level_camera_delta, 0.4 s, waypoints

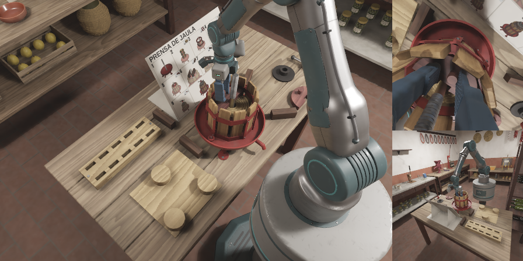R 99 831 726, 8 99 -10, 37 6 93, 32. Base. Camera 1029, 0 83 55, 100 1 0

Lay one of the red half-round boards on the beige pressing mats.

R501498501500500500492 B500501500
